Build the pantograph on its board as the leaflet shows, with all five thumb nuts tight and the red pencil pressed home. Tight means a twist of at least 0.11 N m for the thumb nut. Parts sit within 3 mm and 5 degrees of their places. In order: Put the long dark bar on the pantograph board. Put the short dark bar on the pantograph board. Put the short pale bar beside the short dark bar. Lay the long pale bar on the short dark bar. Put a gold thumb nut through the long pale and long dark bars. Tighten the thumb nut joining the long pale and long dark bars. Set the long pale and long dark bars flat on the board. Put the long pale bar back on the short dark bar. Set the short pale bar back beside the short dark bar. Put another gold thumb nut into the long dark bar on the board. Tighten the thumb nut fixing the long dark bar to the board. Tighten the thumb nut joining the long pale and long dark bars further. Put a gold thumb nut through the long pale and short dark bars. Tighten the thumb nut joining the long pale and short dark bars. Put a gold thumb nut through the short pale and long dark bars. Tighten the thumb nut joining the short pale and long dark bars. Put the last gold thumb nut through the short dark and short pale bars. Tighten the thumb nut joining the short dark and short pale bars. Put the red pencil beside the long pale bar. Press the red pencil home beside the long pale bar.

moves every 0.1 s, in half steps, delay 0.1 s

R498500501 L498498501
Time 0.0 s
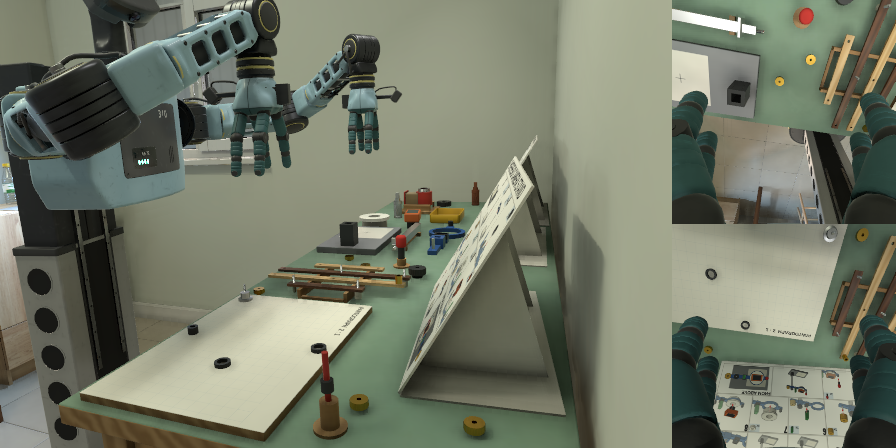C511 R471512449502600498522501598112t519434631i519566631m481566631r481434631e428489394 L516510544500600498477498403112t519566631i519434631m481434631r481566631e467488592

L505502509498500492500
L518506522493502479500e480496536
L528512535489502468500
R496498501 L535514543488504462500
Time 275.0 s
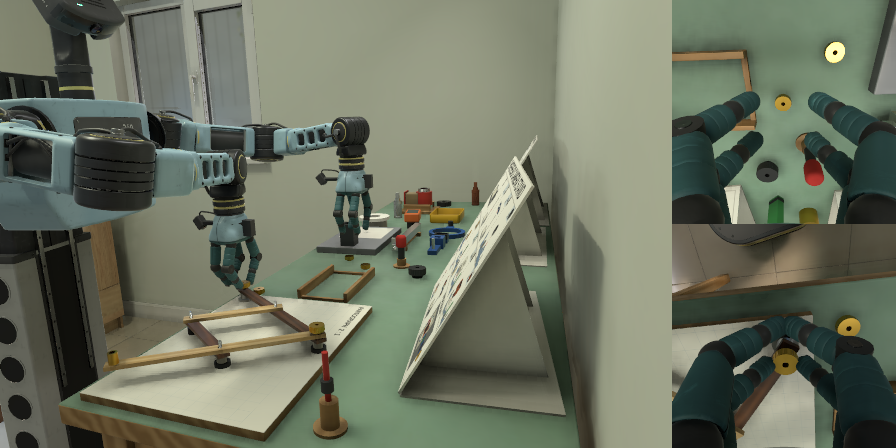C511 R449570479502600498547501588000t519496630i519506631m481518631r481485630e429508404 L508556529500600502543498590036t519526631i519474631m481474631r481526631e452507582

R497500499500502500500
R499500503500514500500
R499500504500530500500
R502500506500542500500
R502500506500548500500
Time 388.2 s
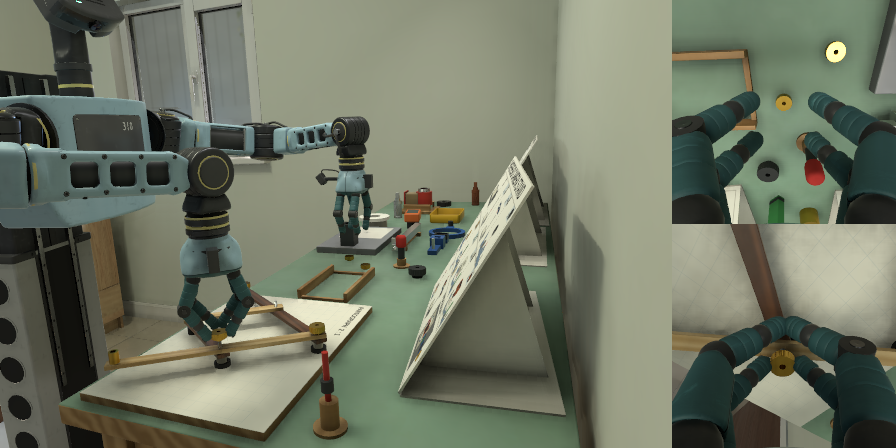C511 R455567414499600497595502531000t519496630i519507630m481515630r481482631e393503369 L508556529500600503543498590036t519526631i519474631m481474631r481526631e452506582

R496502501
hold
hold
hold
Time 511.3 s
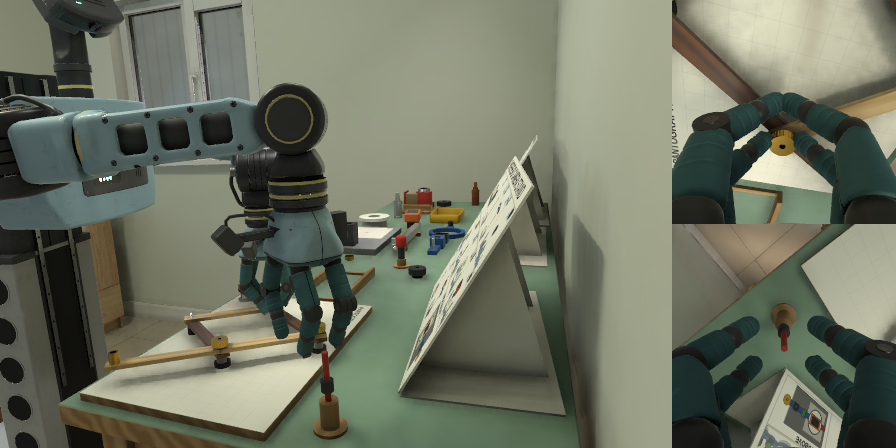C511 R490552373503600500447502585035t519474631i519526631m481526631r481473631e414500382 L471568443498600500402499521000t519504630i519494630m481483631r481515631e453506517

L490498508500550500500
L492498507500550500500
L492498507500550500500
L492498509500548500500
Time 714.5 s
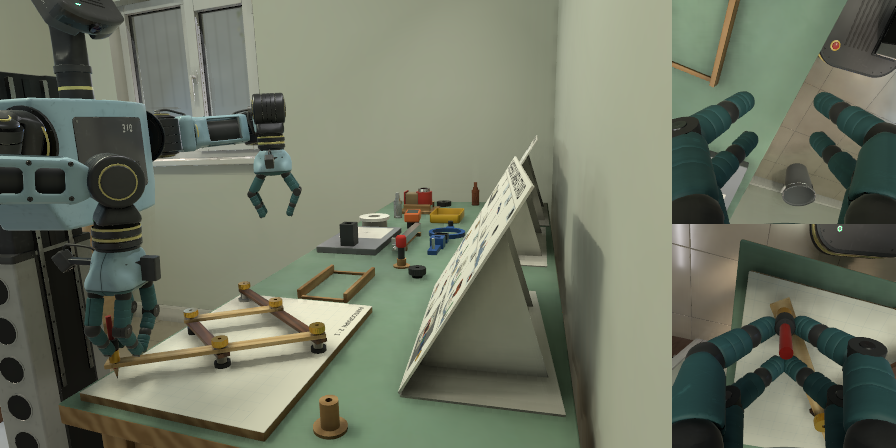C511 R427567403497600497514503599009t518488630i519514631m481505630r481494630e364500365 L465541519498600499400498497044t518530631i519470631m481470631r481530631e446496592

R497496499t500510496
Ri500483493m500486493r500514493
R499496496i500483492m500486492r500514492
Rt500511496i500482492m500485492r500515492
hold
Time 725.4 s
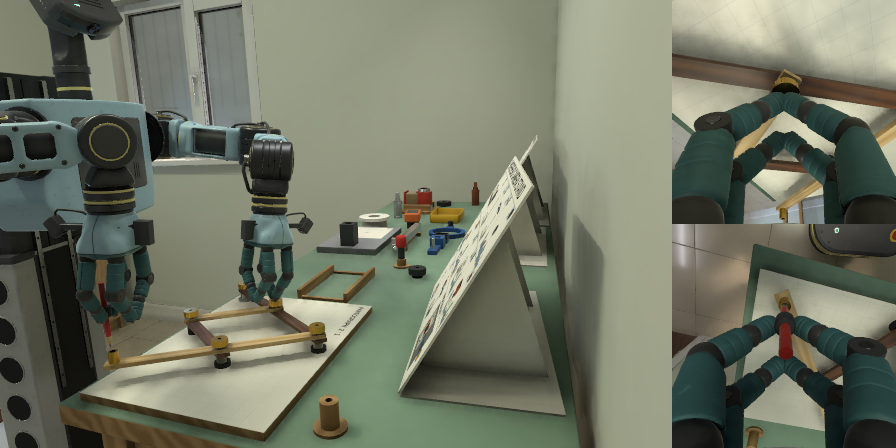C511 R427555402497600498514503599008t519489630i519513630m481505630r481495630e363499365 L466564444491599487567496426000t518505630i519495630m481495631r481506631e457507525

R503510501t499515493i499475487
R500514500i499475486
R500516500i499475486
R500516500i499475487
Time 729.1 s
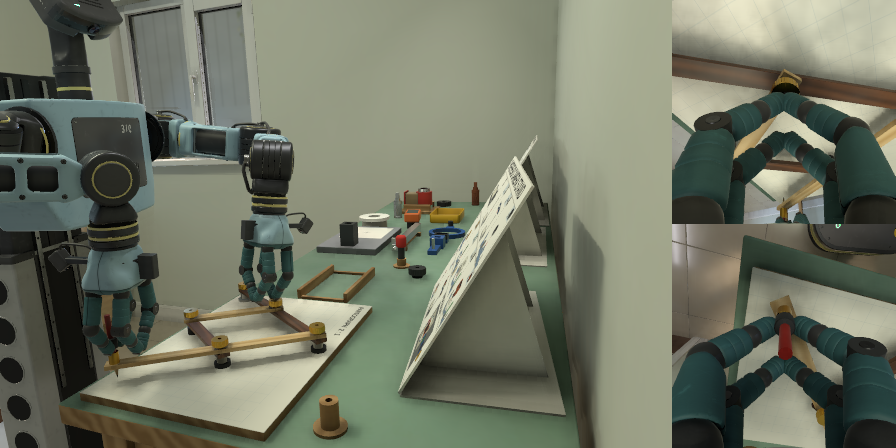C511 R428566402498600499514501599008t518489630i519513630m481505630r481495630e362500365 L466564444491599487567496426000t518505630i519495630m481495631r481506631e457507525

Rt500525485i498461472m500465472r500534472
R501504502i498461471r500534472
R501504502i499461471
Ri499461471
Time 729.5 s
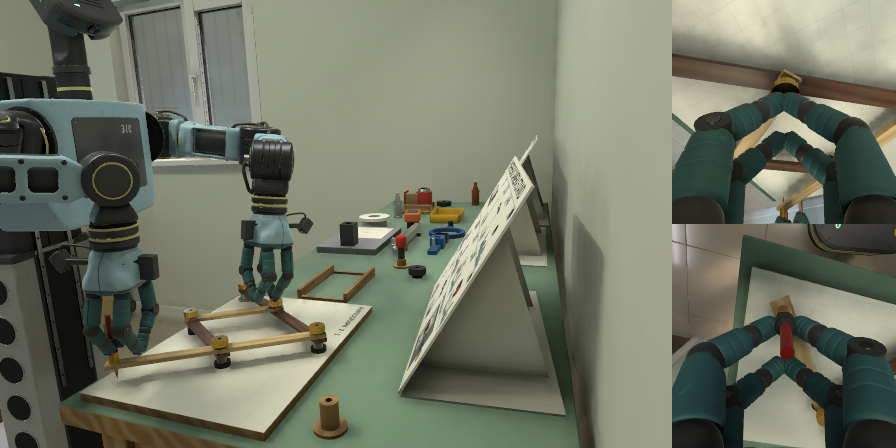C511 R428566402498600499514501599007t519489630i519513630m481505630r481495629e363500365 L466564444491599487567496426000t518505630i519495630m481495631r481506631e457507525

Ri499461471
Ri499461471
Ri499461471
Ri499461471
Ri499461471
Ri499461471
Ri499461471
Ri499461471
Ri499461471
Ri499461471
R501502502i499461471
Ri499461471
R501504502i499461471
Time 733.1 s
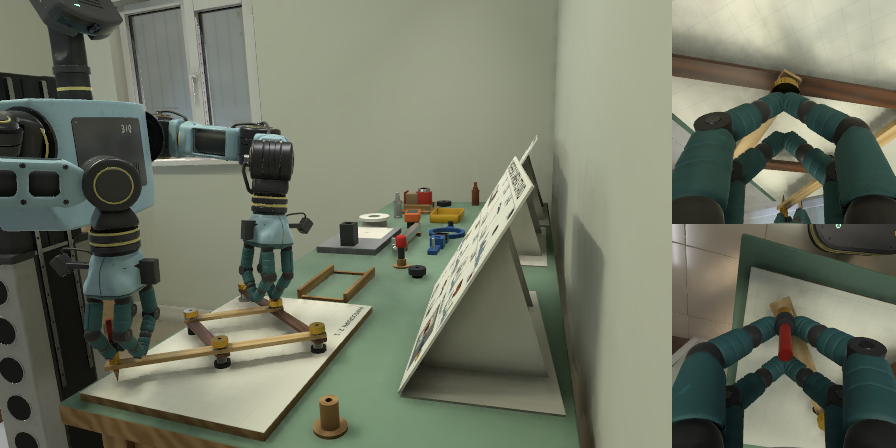C511 R428568402498600499514501599007t519489630i519512630m481505630r481495629e363501365 L466564444491599487567496426000t518505630i519495630m481495631r481506631e457507525

Ri499461471
R501506502i499461471
R500508500
Ri499461471
Ri499462471
Ri499462471
Ri499462471
Ri499462472
hold
R500508500
R500510500
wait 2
R500508500
R500504500
R500502500
R498500501
R498498501
R498496501
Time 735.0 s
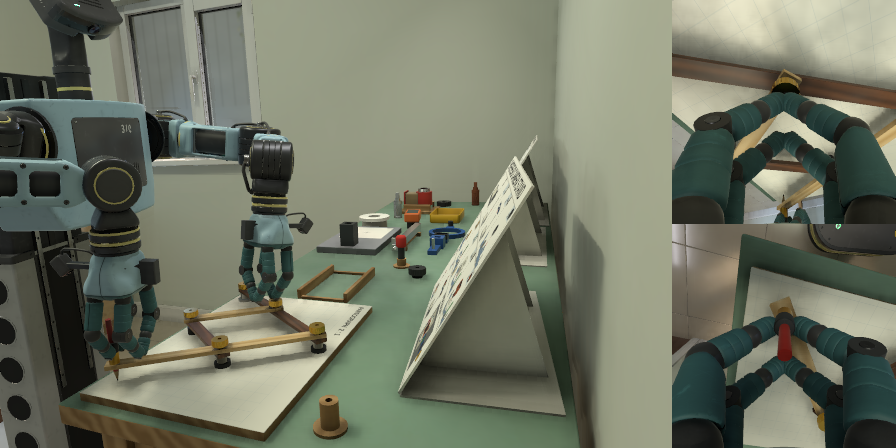C511 R428568402498600499514501599007t519489630i519512630m481505630r481495629e363501365 L466564444491599487567496426000t518505630i519495630m481495631r481506631e457507525

hold
R501496502
hold
R501498502
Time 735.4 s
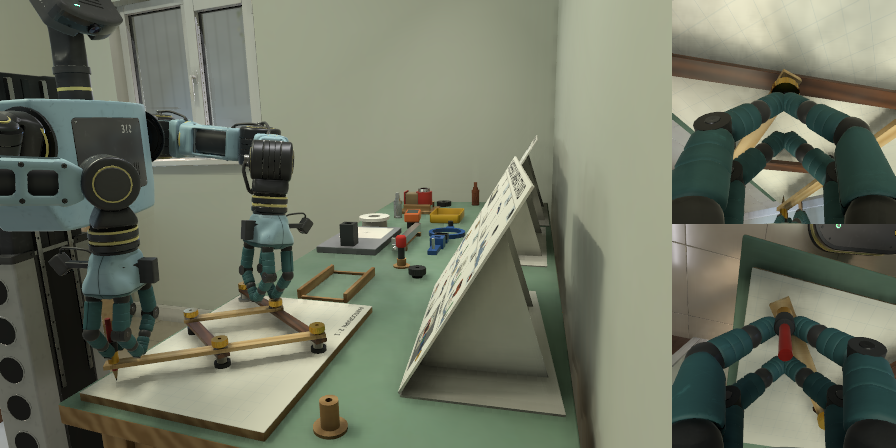C511 R428567402498600499514501599007t519489630i519512630m481505630r481495629e362500365 L466564444491599487567496426000t518505630i519495630m481495631r481506631e457507525

Ri499462471
hold
hold
R501498502
hold
R501496502
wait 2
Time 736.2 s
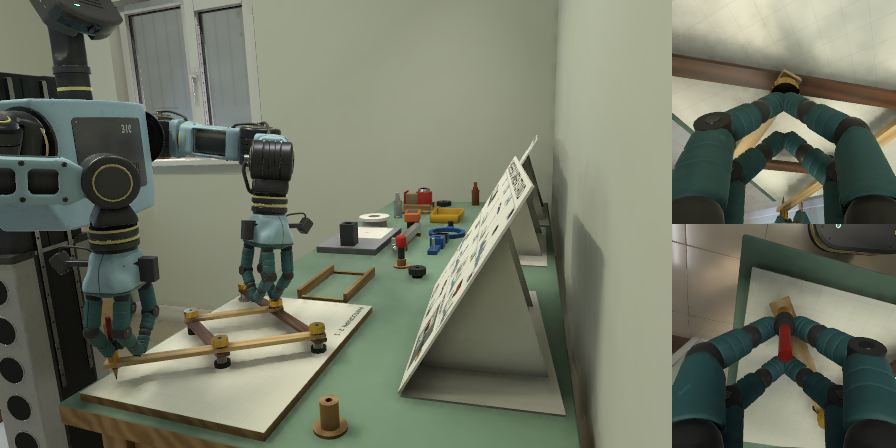C511 R428567402498600499514501599007t519489630i519512630m481505630r481495629e363500365 L466564444491599487567496426000t518505630i519495630m481495631r481506631e457507525

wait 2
R499502503
R499504503
R499506503
hold
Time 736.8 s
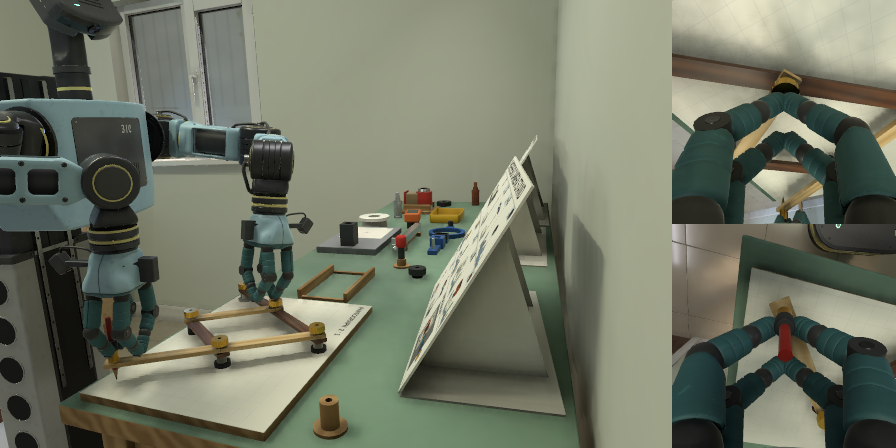C511 R427567402498600499514501599007t519489630i519512630m481505630r481495629e363500365 L466564444491599487567496426000t518505630i519495630m481495631r481506631e457507525

hold
hold
Rt500519491i499469481m500472481r500528481
Rt500507497i500488495m500490495r500510495
Rt500499500i500501500m500501500r500499500
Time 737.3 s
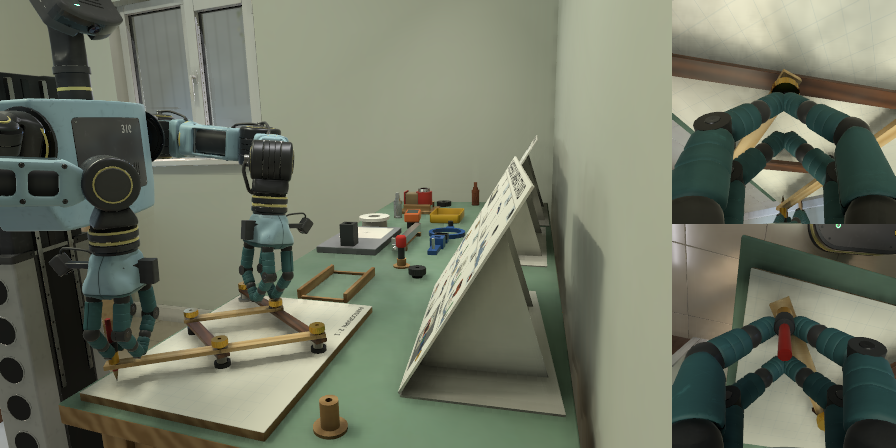C511 R427567402498600499514501599008t519489630i519512630m481505630r481495630e363500365 L466564444491599487567496426000t518505630i519495630m481495631r481506631e457507525

Rt500497500i500503500m500503500r500497500
Rt500496500i500505500m500505500r500496500
Rt500482500i500518500m500520500r500480500
Rm500521501r500479501
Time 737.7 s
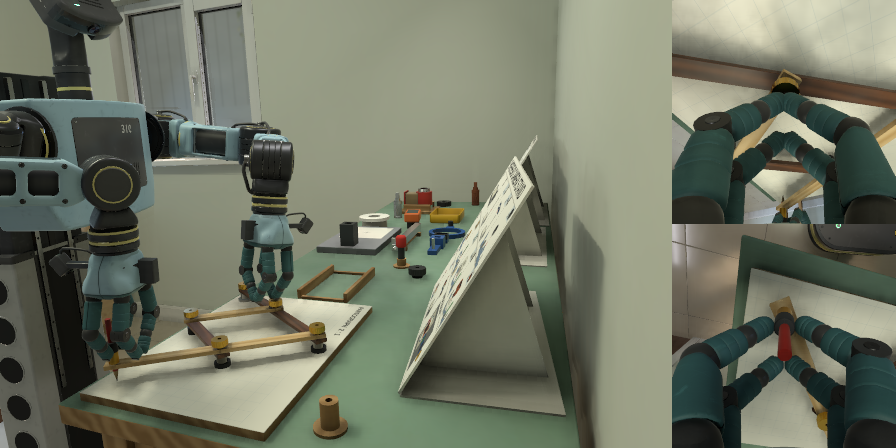C511 R427567402498600499514501599017t519484630i519517630m481509630r481491630e363500365 L466564444491599487567496426000t518505630i519495630m481495631r481506631e457507525

Rt500490500i500510500
Rm500509500
Rt500500501r500496500
hold
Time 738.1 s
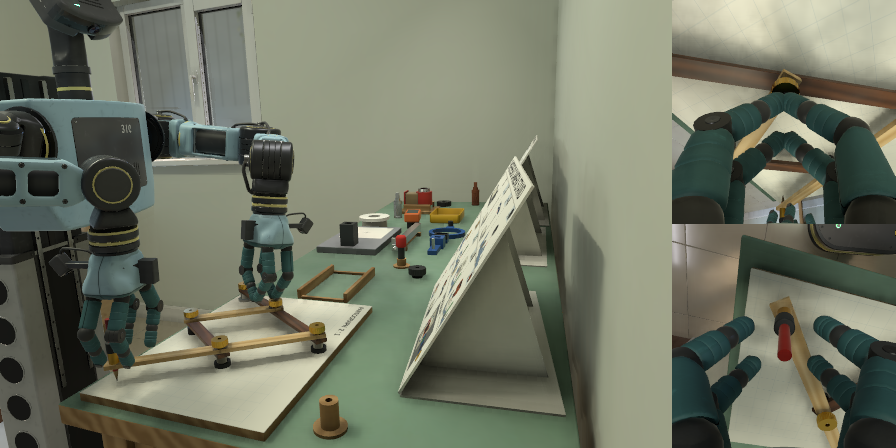C511 R427567402498600499514501599044t519470630i519530631m481529631r481472631e363500365 L466564444491599487567496426000t518505630i519495630m481495631r481506631e457507525

hold
R500490500t500498500i500501500m500502500r500498500
R500480500t500497500i500503500m500503500r500496500
R500472500r500497500
R501470502t500495500i500505500m500505500r500494500
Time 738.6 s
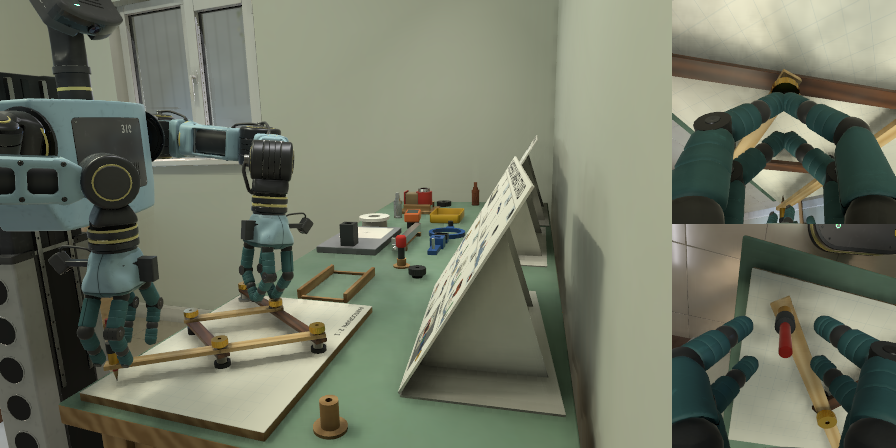C511 R427566402498600499514501599046t519468631i519531631m481531631r481469631e362500365 L466564444491599487567496426000t518505630i519495630m481495631r481506631e457507525

R501458502
R501442502t500495500i500506500m500506500r500495500
R499430504t500496500i500505500m500505500r500495500
R499426504t500495500i500506500m500506500r500495500
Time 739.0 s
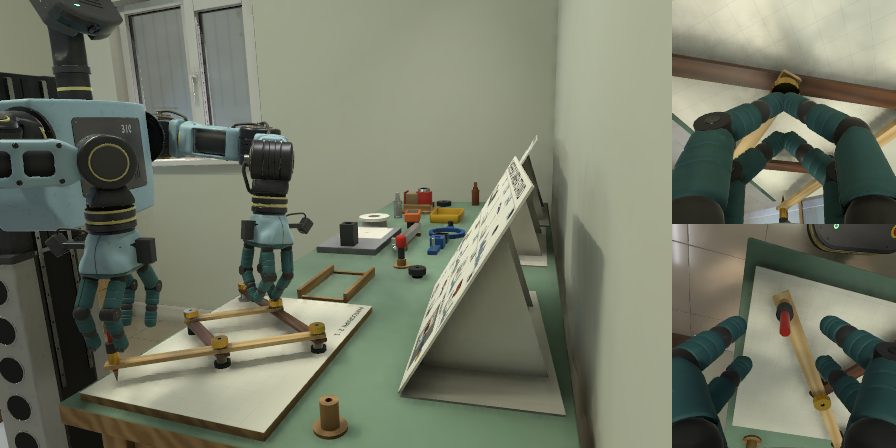C511 R428559402499600499514501599056t519463631i519536631m481536631r481464631e362499365 L466564444491599487567496426000t518505630i519495630m481495631r481506631e457507525

R501424504t500495500i500505500m500505500r500494500
R501428504m500504500r500496500
R501450502
R501474502
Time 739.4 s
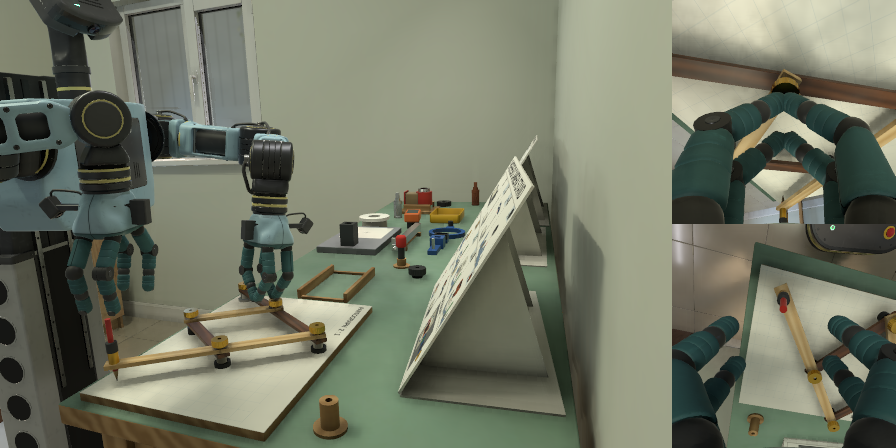C511 R427547402499600499514501599068t519458631i519542631m481542631r481458631e362498365 L466564444491599487567496426000t518505630i519495630m481495631r481506631e457507525

hold
hold
hold
L501508502t500478486i500532477m500533475r500467476
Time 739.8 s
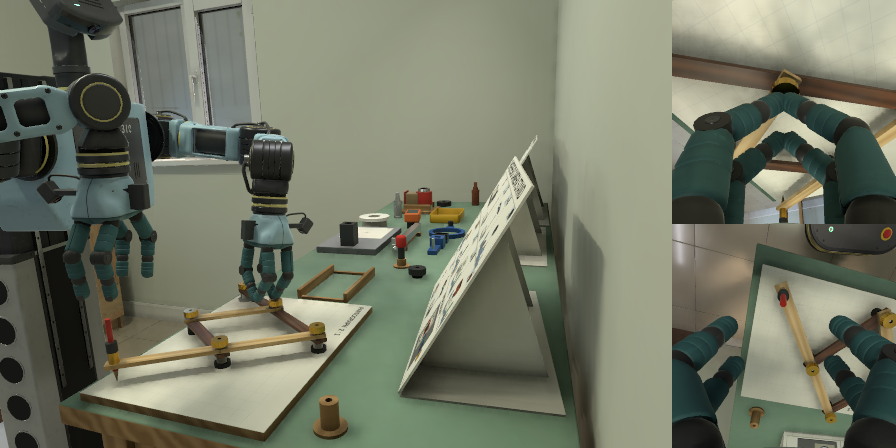C511 R428544402498600499514501599069t519457631i519542631m481543631r481457631e363498365 L466564444491599487567496426000t518505630i519495630m481495631r481505631e457507525

L501504502t500475483i500536471m500537469r500463470
L501498502t500474483i500537471
R501498502t500496500i500504500m500504500r500496500 L501492502t500475483i500536471
R500492500 L499480503t500482489i500529481m500529480r500471480
R501486497t500495500i500506500m500505500r500495500 L496466501t500497497i500509494m500509494r500491494
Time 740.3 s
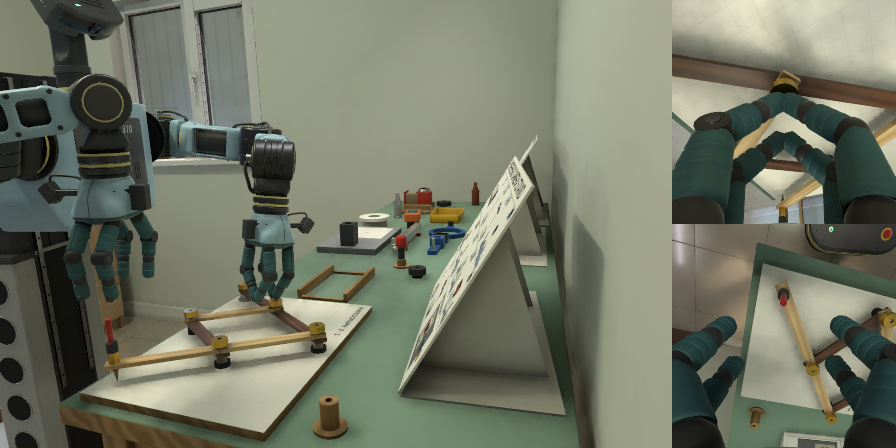C511 R428544402498600499514501599072t519455631i519544631m481544631r481456631e363498365 L466564444490599487567497426000t518504630i519495630m481496631r481505630e457507526

R501482496t500496500i500505500m500505500r500495500 L497458503t500509501i500493501m500492500r500508500
R503480495t500495500i500506500m500506500r500494500 L499456503i500492501
R503482495t500495500i500505500m500505500r500495500 L501456502t500511502i500488502m500488501r500511501
R504480494t500495500i500506500m500506500r500494500 L501454504t500506501i500492501m500492501r500507501
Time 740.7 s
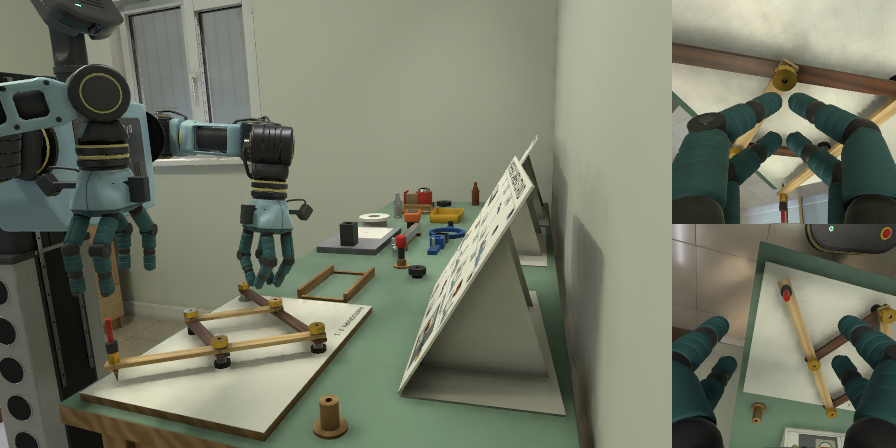C511 R428541401498600499514501599082t519450631i519549631m481549631r481451631e363497365 L466558444490599487567497426004t518511630i519491630m481491630r481510630e457504526

R504480494t500495500i500505500m500505500r500495500 L497448518t500511500i500488500m500487500r500512500
R504480494t500495500i500506500m500506500r500494500 L495440535t500505500i500495500m500494500r500506500
R503480495t500495500i500506500m500505500r500495500 L491434549t500513500i500487500m500487500r500514500
R503480495t500494500i500506500m500506500r500494500 L489434556t500505500i500494500m500495500r500506500
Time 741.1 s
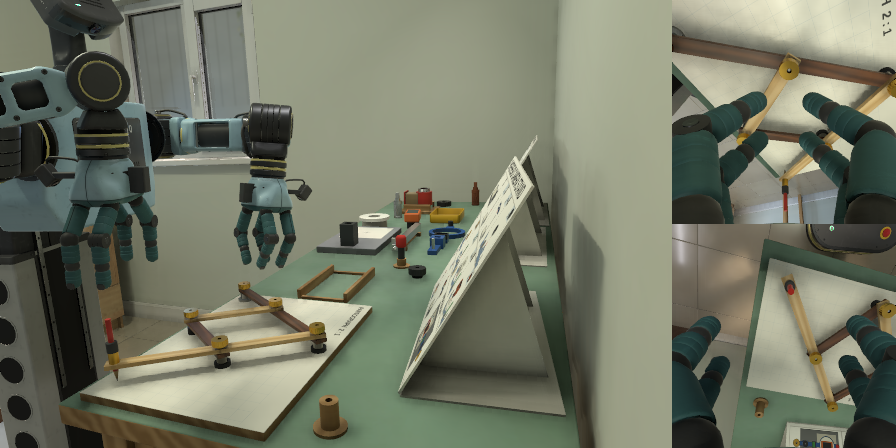C511 R429538399498600499514501599095t519444631i519555631m481556631r481444631e364497365 L466549446490599486567496426026t518522631i519479631m481479631r481521631e458500528

R503480495t500495500i500505500m500505500r500495500 L489434556t500514500i500485500m500485500r500515500
R502482493t500495500i500506500m500506500r500494500 L491436557t500504500i500495500m500495500r500505500
R503482495t500496500i500505500m500505500r500495500 L491450570t500514500i500485500m500485500r500514500
R503482495 L494464584t500505500i500494500m500495500r500505500
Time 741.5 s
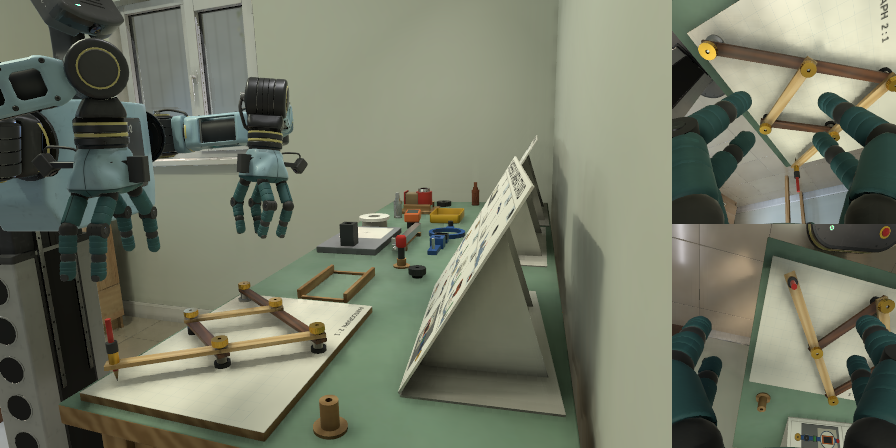C511 R430534398498600499514501599112t519436631i519564631m481564631r481436631e365497365 L464537456491599486567496426050t518534631i519467632m481467631r481533631e460496537

R501486497 L494478597t500514500i500485500m500485500r500515500
L497482600t500505500i500494500m500494500r500506500
L495486601t500513500i500486500m500486500r500514500
L492486599t500506499i500493499m500493499r500507499
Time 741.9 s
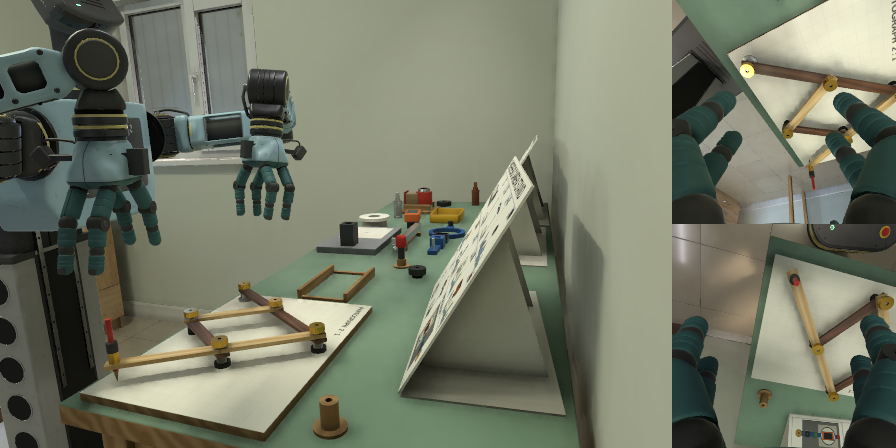C511 R431532397498600499514501599112t519434631i519566631m481566631r481434631e365497364 L463533472491599486567496426075t518546632i519455632m481455632r481545631e461495551

L492488599t500513499i500486499m500486499r500514499
L493486601t500507500i500493500m500492500r500508500
L495486602t500512500i500487500m500487500r500513500
L496484598
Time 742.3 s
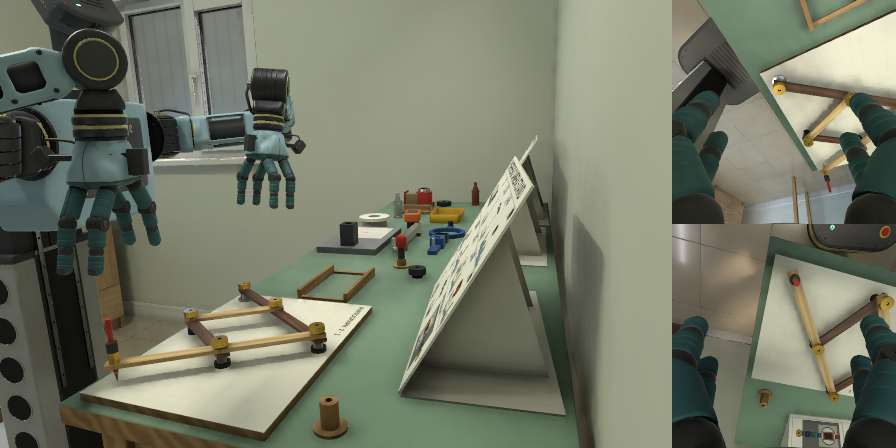C511 R431533397498600499514501599112t519434631i519566631m481566631r481434631e365497364 L462531488491599486567496426100t518559631i519442632m481442631r481558631e459495567

L496490571
hold
hold
hold
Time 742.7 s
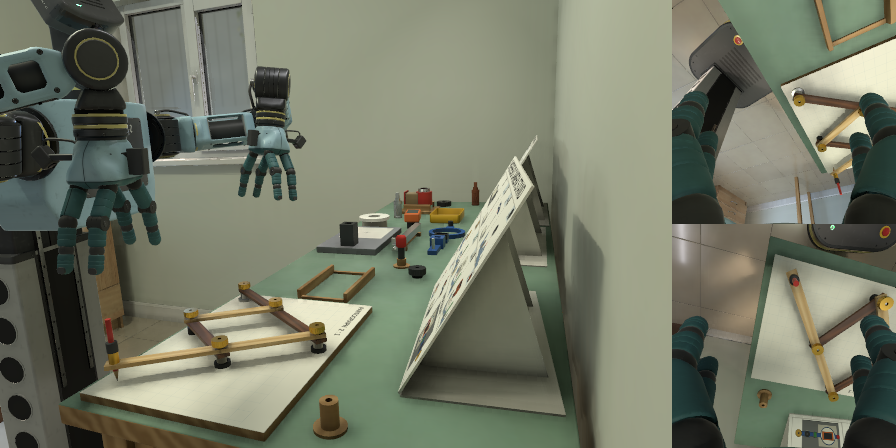C511 R430532397498600499514501599112t519434631i519566631m481566631r481434631e365497365 L461529499491599486567496426112t518566631i519434631m481434631r481566631e455495578

hold
hold
R499498503
hold
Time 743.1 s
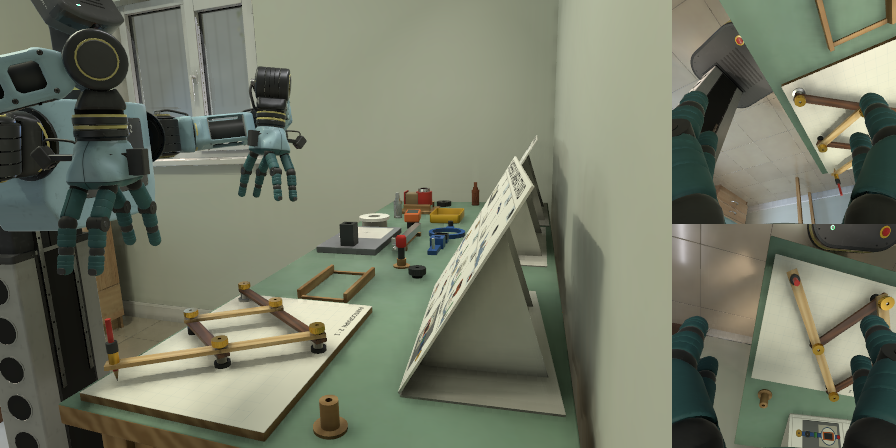C511 R431533397498600499514501599112t519434631i519566631m481566631r481434631e365497364 L461529499490599487567497426112t518566631i519434631m481434631r481566631e455495578

hold
hold
hold
hold
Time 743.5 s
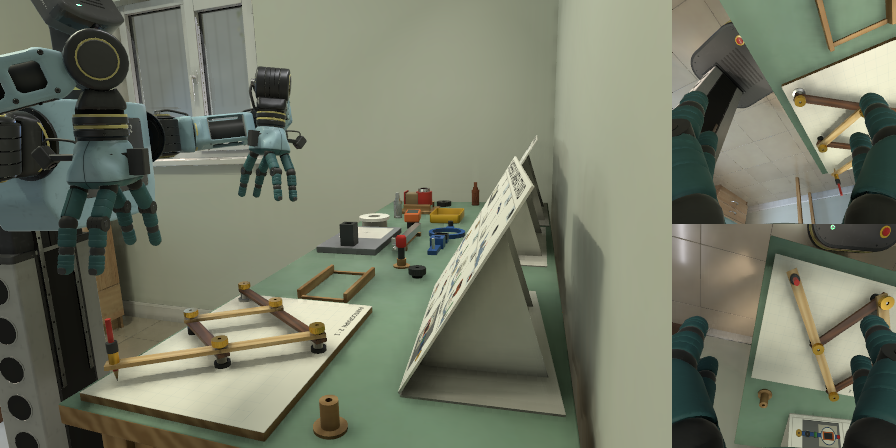C511 R431532397498600499514501599112t519434631i519566631m481566631r481434631e366497364 L461529499490599487567497426112t518566631i519434631m481434631r481566631e455495578

hold
hold
hold
hold
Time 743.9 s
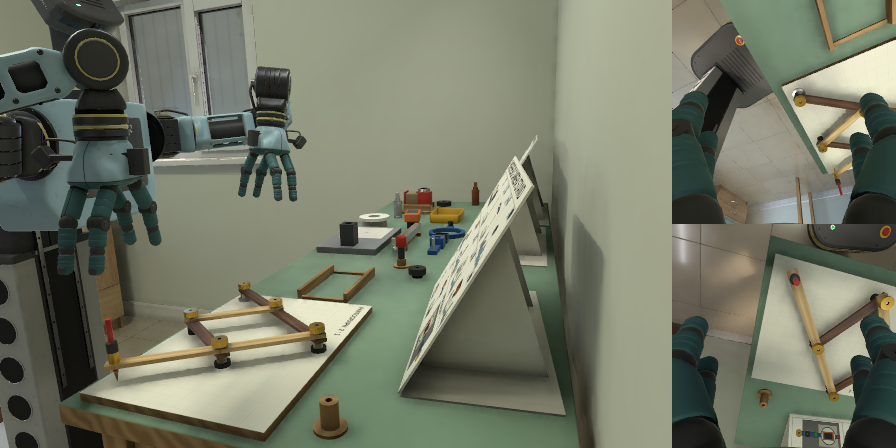C511 R431532397498600499514501599112t519434631i519566631m481566631r481434631e366497364 L461529499490599487567497426112t518566631i519434631m481434631r481566631e455495578

done
